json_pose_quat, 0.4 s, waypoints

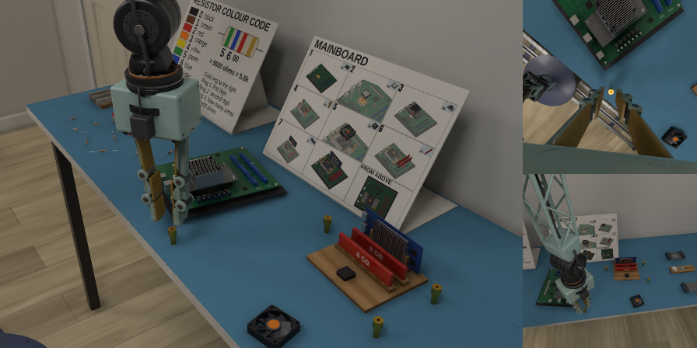R 433 -379 78, 0 0 -100, 55 -84 0, 32. Camera 75 -1125 632, 52 68 -51, 79 -61 0
{"arm": {"position": [0.433, -0.379, 0.078], "rotation": [0.001, -0.958, -0.285, 0.001], "gripper": 0.032}}

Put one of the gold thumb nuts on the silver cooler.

{"arm": {"position": [0.435, -0.382, 0.047], "rotation": [0.001, -0.959, -0.285, -0.001]}}
